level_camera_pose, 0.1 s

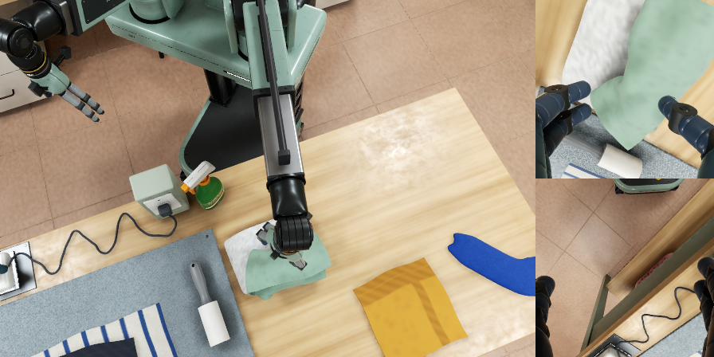R -509 872 516, 0 100 0, 91 0 -41, 126, tips 0 -75 146, 12 74 147, -12 74 147. L 8 968 166, -9 99 6, 73 11 -67, 61, tips 0 40 145, 12 -39 146, -12 -39 146. Camera 2008, -2 94 34, 100 2 0
R373718379500600500591500459126t500500500i500500500m500500500 L502742292491599506573511433061t500500500i500500500m500500500

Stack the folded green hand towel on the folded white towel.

L494744292499600499561500421062i500501500m500499500
